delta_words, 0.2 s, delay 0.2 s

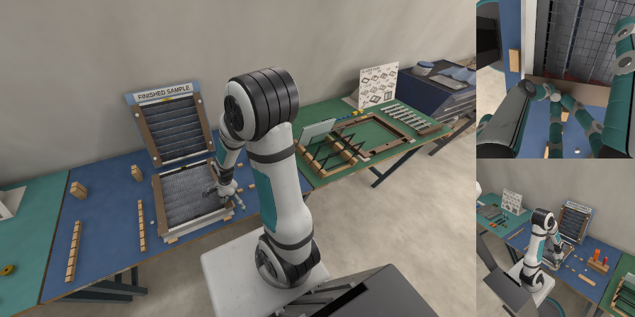R -54 779 409, 1 100 0, 37 0 93, 15, tips 0 -16 147, 105 -35 135, 9 12 147, -9 13 147, -105 -34 135. Base. Camera 846, 0 76 64, 100 0 0

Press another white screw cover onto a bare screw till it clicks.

R down 1 open 5t500497500i500500500m501502500r499501500l500500500 B500500500
